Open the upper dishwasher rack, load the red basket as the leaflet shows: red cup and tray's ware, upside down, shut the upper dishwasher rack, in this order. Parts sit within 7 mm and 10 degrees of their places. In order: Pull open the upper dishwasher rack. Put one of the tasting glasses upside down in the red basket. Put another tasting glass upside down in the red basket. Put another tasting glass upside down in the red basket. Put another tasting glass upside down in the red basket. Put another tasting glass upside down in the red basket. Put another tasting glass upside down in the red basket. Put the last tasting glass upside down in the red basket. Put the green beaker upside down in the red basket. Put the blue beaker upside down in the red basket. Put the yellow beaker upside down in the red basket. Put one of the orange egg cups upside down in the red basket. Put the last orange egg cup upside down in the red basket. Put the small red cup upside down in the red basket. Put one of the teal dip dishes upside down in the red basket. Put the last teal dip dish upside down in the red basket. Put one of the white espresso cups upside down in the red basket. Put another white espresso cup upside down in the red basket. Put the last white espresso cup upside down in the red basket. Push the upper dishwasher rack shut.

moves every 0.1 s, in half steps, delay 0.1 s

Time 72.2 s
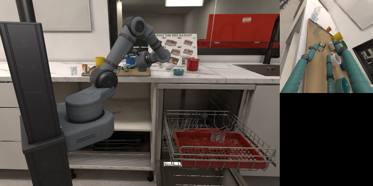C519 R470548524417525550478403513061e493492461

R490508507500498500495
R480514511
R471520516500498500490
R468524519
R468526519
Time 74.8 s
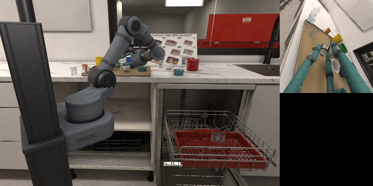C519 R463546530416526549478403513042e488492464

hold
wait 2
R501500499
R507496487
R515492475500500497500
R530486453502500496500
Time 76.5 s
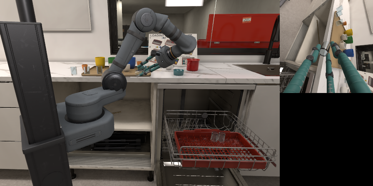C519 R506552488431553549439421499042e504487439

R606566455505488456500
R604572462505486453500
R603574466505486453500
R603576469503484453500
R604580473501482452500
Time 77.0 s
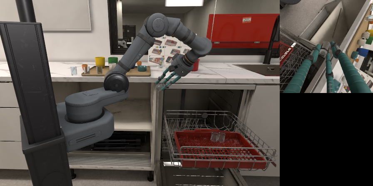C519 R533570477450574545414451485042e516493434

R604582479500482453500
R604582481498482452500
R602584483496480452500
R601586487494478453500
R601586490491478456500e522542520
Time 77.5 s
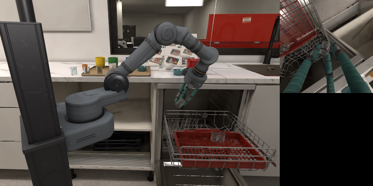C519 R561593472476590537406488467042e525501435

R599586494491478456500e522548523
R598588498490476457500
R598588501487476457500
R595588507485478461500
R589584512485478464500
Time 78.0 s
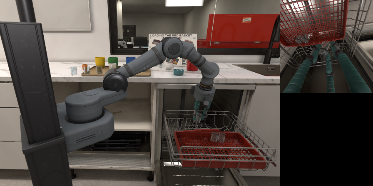C519 R587617471503597526417516447042e534515440

R577572515487482469500
R562558513491486476500
R539538512493492484500
R524522508496496490500
R511508506
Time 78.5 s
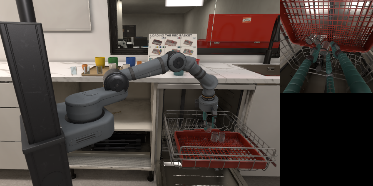C519 R603632474519596518429526434042e540531446

hold
hold
R500500500
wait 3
R500504500
R501510501
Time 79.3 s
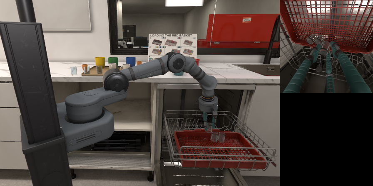C519 R604633474521596518430527434042e540532447

R500520503
R500528503
R499538501500498497500
R501542501
R500542500500500500500
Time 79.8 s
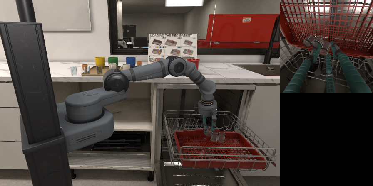C519 R604641475521596518431527433042e541536447

R501536499
R500528500
R499520501
R500512500
R501506499
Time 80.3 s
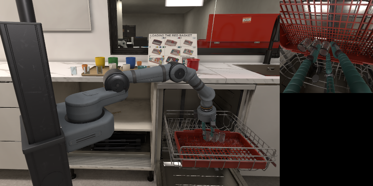C519 R604649475521596518430527434042e542543447

R500502500
hold
hold
hold
R500500500500500500514
R500500500500500500505
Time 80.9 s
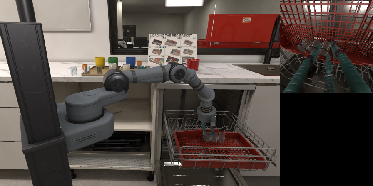C519 R604649475521596518430527434042e542544447

hold
hold
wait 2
R499496499
R497490497
R493476496
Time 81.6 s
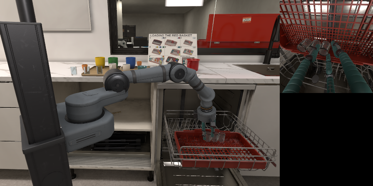C519 R604649474521596518430527434047e542544447

R485464495501500501500
R468452498504502504500
R452440499505506509500e469436499
R431430502511512517500
R412422503515518524500
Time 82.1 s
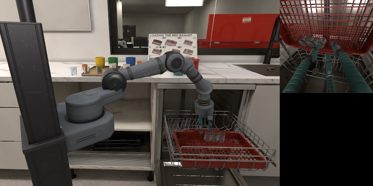C519 R595636474518596521427527437047e538531447

R402418505519522534500
R397414507522526540506
R395412509523528547500
R392412511521528551500
R391414513518530557500
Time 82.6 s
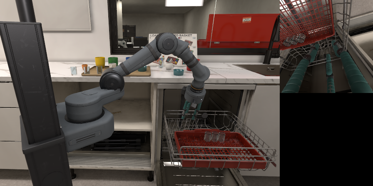C519 R568613475493593537409509460053e528510441

R391414516517530558506
R392414517514526561500
R391416516513524563500
R389416520510522562500
R388418524507520562505
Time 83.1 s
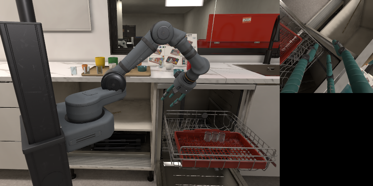C519 R539590479461574554408463484059e522500434

R386420525504516562500
R388424527500512561500
R387426530498508559500
R385428535499506557507
R386432537497504552500
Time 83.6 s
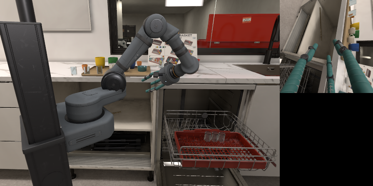C519 R508569486437546562438421496065e515493434

R386434539497504549500
R386438542496502545500
R386444545495498541500
R384448549496496537500
R383452554496496531500e435492545
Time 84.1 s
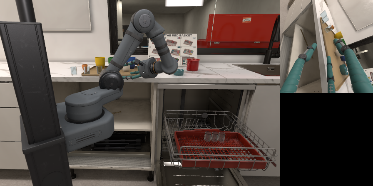C519 R477553497425521563474403501071e502488441

R384458555497498525500e424490545
R387464558497498520500e417492543
R400470554497498514500e418498539
R415476547498498510500e420500532
R438484534500500506500e440502521
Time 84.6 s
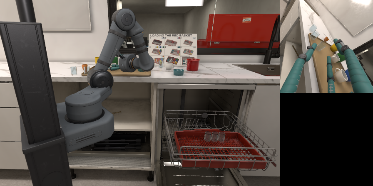C519 R448543512421509561492400504071e481486452

R463492522e460502510
R484496509
hold
R500500500
hold
hold
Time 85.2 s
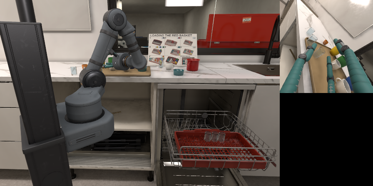C519 R440541516421507561494400504071e471486455

hold
R496504504
R493508510500500500495
R487514521
R482522528500498500491
R477526531
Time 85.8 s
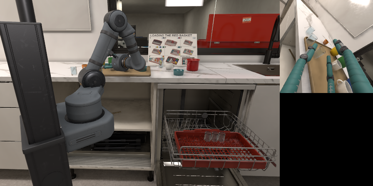C519 R438544519421507561494400504064e472487457

R475526532
R477522525500502500500
R483518517
R490510510
R496506504500502500460
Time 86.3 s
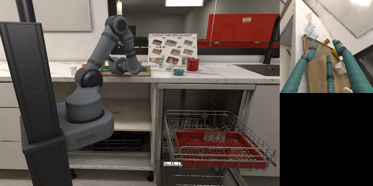C519 R432550526420506560495400504061e472491465

R499504501500500500460
R499502501499500499460
R499500501499500499460
R499500499500500500460
R500500500500500500460
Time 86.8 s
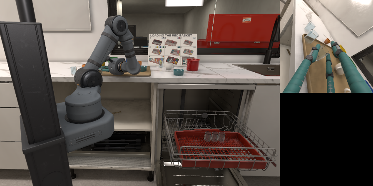C519 R432550526421507560494400504045e471491465

R501500501500500500460
R500498500500500500460
hold
R500500500
hold
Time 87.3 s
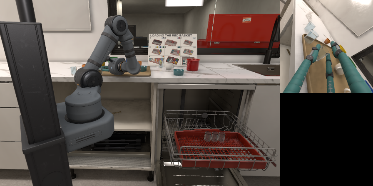C519 R432550526421507560494400504043e471491465

hold
hold
R500492500
R497480503
R493464507
R488452511
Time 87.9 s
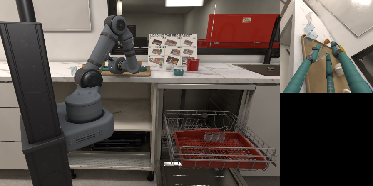C519 R432548527421507560494400505043e470490464

R488456511
R490468510
R494484506
hold
hold
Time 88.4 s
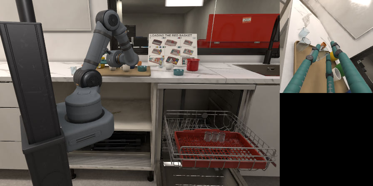C519 R429539529421508560494400505043e462486461

hold
hold
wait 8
R500500503497500494500
R500498506493498484500
R498498510487498471500
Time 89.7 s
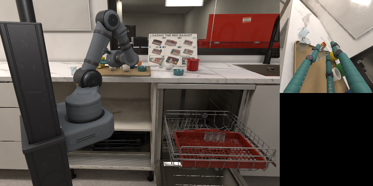C519 R429539529421509560493400505043e461486460

R497500514481498460500
R495502515476496448500
R497506517475496441500
R498508516473494440500
R498510513470492440500
